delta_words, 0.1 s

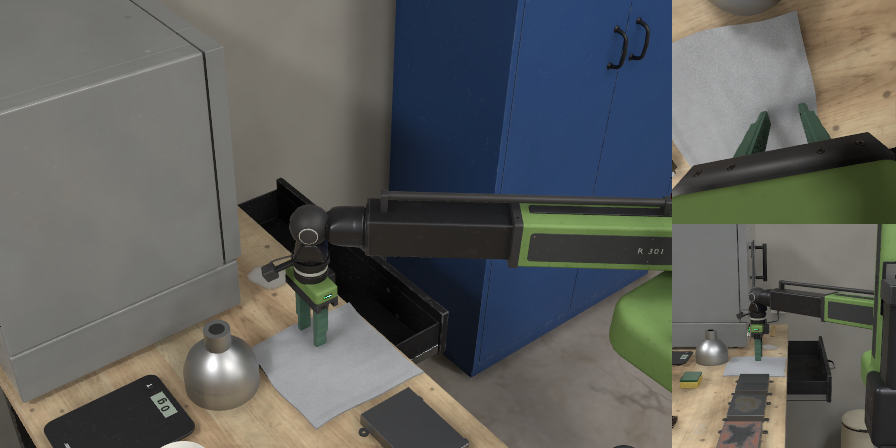R -51 1198 1274, 0 100 0, -56 -1 83, 45. Camera 2121, 0 59 80, 100 0 0

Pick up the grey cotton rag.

R down 4
